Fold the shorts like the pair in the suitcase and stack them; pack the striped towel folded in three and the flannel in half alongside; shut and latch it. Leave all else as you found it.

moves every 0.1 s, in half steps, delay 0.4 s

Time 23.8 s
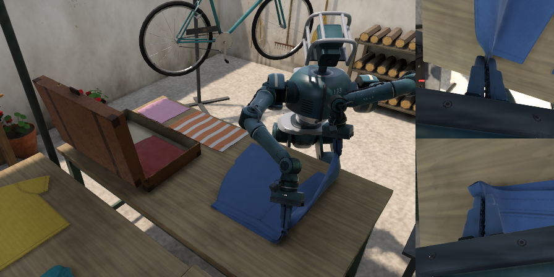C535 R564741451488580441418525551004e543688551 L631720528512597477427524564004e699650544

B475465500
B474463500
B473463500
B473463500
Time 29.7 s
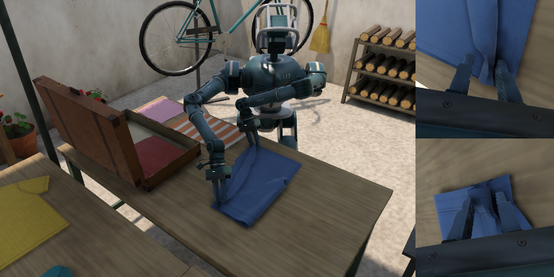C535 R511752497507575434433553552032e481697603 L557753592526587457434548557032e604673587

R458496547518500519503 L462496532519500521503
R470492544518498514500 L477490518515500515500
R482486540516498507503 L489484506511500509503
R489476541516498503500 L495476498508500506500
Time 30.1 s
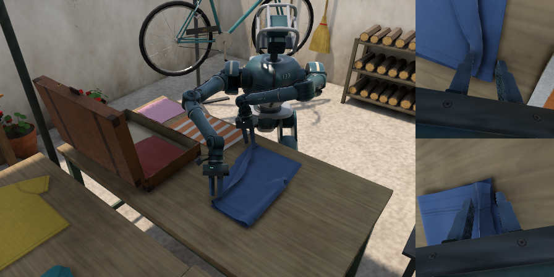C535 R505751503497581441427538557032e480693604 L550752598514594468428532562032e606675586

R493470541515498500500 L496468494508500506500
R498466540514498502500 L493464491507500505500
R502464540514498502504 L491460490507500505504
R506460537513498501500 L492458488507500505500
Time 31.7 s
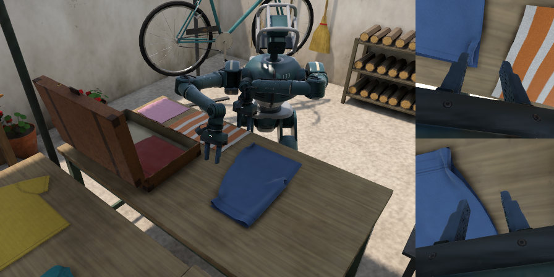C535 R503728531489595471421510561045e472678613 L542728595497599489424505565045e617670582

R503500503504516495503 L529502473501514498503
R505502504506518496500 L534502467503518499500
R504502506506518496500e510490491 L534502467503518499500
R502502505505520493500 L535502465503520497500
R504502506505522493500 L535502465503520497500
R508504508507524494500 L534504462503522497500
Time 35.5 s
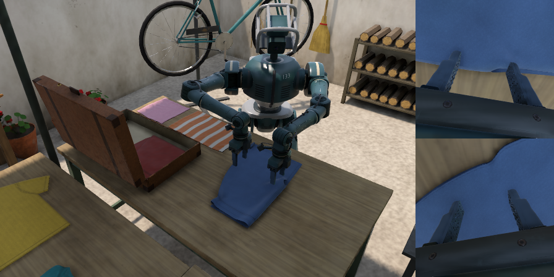C535 R535747555500600500566500575064e480681605 L571748523500600500566500576065e624691577

R498512499 L498512499
R498520499 L498518499
R500522500 L500520500
R500526500 L500526500
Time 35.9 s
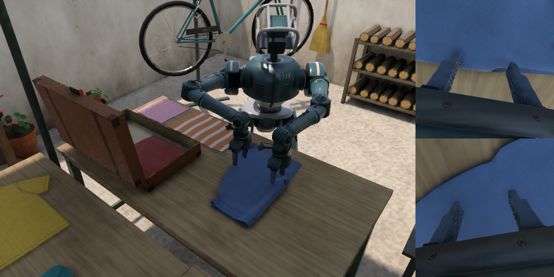C535 R535747555500600500566500575064e480681605 L571747523501600500566500575065e624691577

R500528500 L500528500501500503500
R500528500 L498526499
R500524500 L501524498
R500518500 L498520499
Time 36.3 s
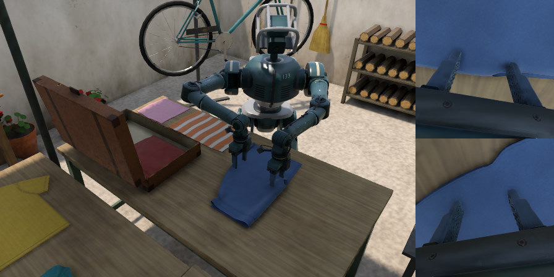C535 R535751555500600500566500575064e480683605 L571751523500600500566500575065e624693577

R499514502 L500514500
R499508502
L500506500
hold
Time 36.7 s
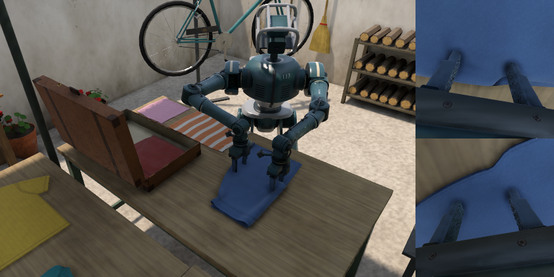C535 R535757555500600500566500575064e480685604 L571757523499600500566500575065e624696577

hold
R500504500502500501496 L500506500500500500494
hold
hold
hold
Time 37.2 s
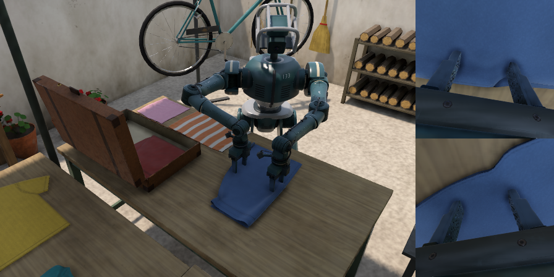C535 R535758555500600500566500575064e480686604 L571757523499600500566500575065e623697577

R498504499500500500495 L500506500501500498495
hold
hold
hold
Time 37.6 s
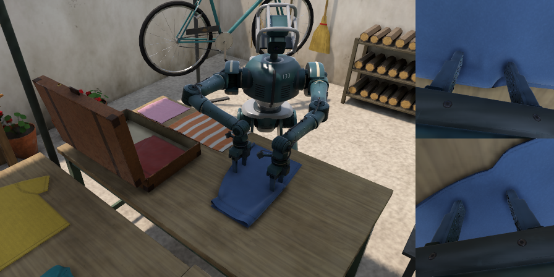C535 R535758555500600500566500575060e480686604 L571757523499600500566501575059e623697577

R499504502500500500494 L502506501500500500495
hold
R498504499
hold
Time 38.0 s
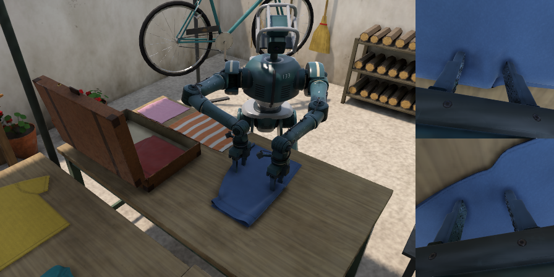C535 R535758555500600500566500575055e480686604 L571757523500600500566500575055e623697577

hold
R500504500500500500495 L500506500502500501494
hold
hold
hold
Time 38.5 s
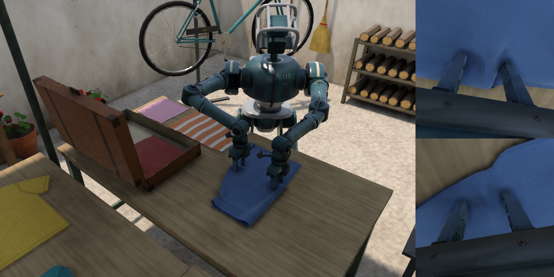C535 R535758555500600500566500575049e480686604 L571757523499600500566501575050e623697577

R498504499502500501495 L502506501501500498495
hold
hold
hold
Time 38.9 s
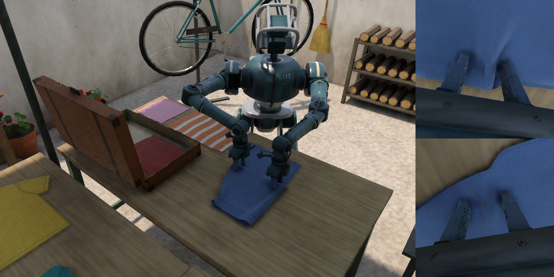C535 R535758555500600500566500575045e480686604 L571757523499600500566501575044e623697577

R500504500500500500495 L500506500500500500495
hold
hold
hold
R499504502500500500494 L502506501500500500494
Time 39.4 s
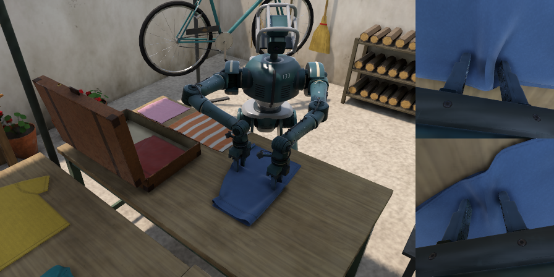C535 R535758555500600500566500575040e480686604 L571757523499600500566500575040e623697577

hold
hold
hold
R498504499500500500495 L503506499501500498495
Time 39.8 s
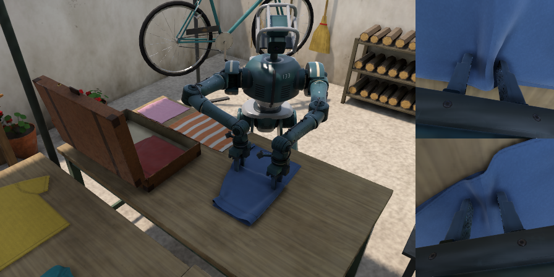C535 R535758555500600500566500575031e480686604 L571757523499600500566501575031e623697577

hold
hold
hold
R500506500502500501495 L500506500500500500494
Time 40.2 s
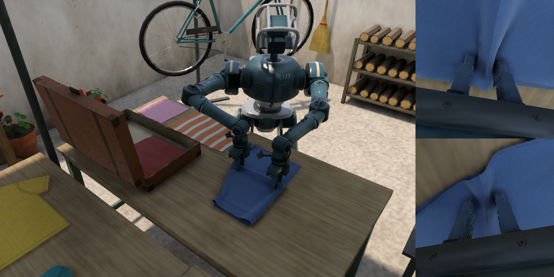C535 R535758555500600500566500575025e480686604 L571757523499600500566501575025e624697577

hold
hold
hold
R500504500500500500494 L502506501501500498495
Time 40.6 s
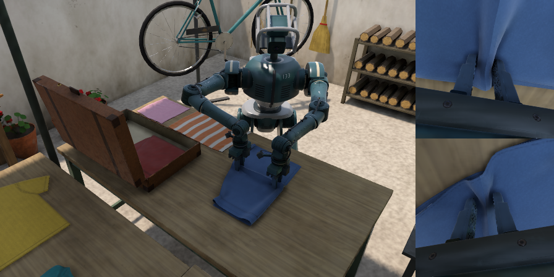C535 R535758555500600500566500575021e480686604 L571757523499600500566501575021e623697577

hold
hold
hold
R497504501500500500495 L500506500502500501494
hold
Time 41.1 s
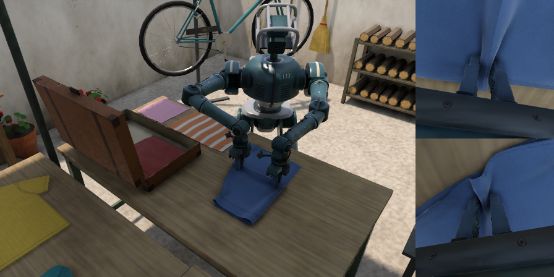C535 R535758555500600500566500575014e480686604 L571757523500600500566501575016e623697577

hold
hold
R498506499502500501497 L501506498500500500493
hold
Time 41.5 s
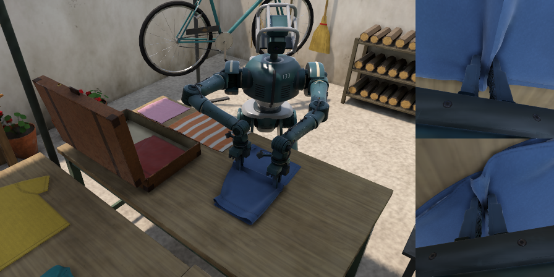C535 R535758555500600500566500575009e480686604 L571757523500600500566500575013e623697577

R498504499500500500503
hold
R498504499500500500495
hold
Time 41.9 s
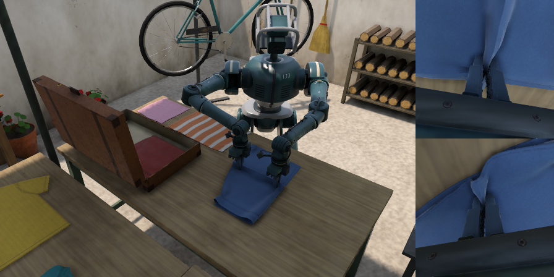C535 R535758555500600500566500575004e480686604 L571757523499600500566501575007e623697577

hold
hold
hold
hold
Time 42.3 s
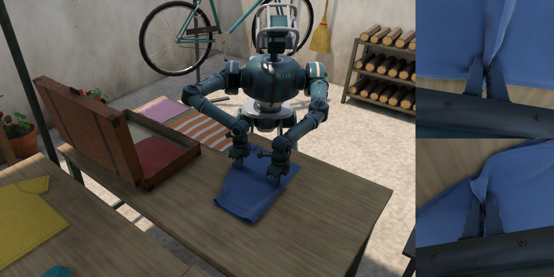C535 R535758555500600500566500575005e480686604 L571757523499600500566501575007e623697577

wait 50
R500504500500500500513
hold
hold
hold
R498504499502500501517
hold
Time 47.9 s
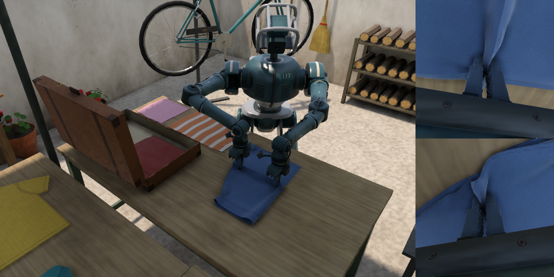C535 R535758555500600500566500575010e480686604 L571757523499600500566500575007e623697577

hold
hold
R499504502500500500517
hold
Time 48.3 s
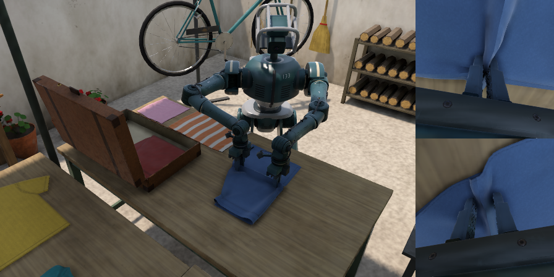C535 R535758555500600500566500575030e480686604 L571757523499600500566500575007e623697577

hold
hold
R498504499500500500516
hold
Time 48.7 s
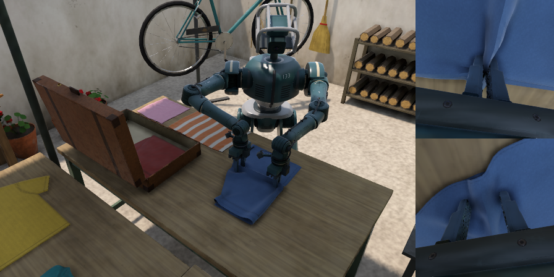C535 R535758555500600500566500575046e480686604 L571757523499600500566500575007e623697577

R500504500
hold
hold
hold
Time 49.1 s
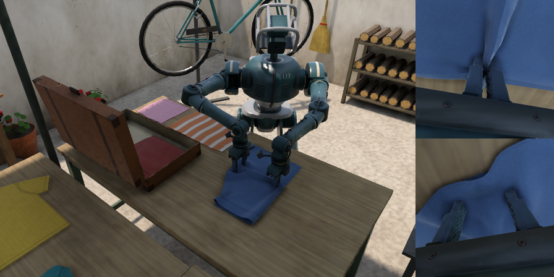C535 R534758555500600500566500575063e480686604 L571757523499600500566500575007e623697577

hold
R500510500
R500514500
hold
R500514500
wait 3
R500514500502500501492
hold
hold
R499514502
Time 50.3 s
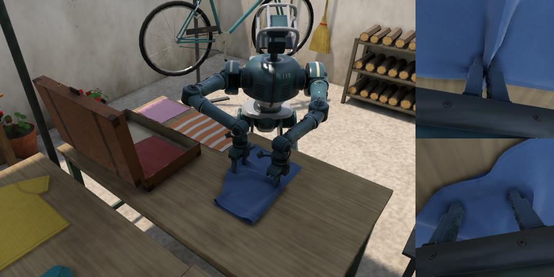C535 R534758555500600500566500575065e480686604 L571757523499600500566501575007e623697577

R499514502500498500490
R499514502500500500490
hold
hold
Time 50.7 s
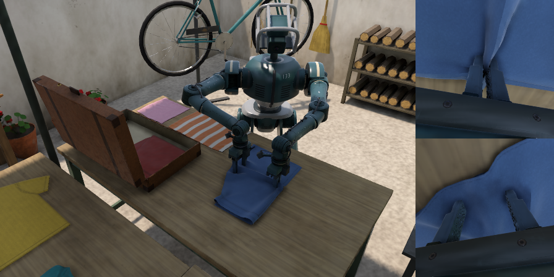C535 R535758555500600500566500575058e480686604 L571757523499600500566501575007e623697577

R497514501502500501492
hold
hold
hold
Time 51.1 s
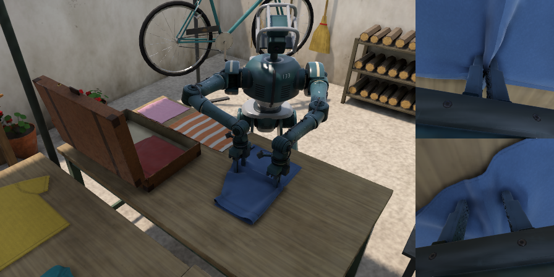C535 R535758555501600500566500575048e480686604 L571757523499600500566501575007e623697577

R497514501500500500491
hold
hold
hold
R497514501502500501492
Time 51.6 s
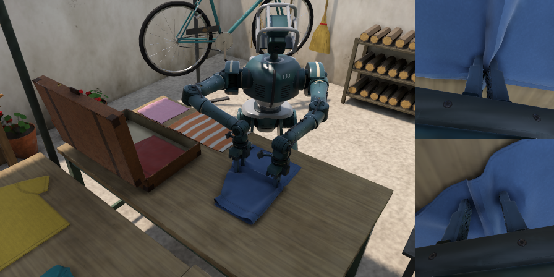C535 R535758555500600500566500575040e480686604 L571757523499600500566501575007e623697577

hold
hold
hold
R499514502502500501490
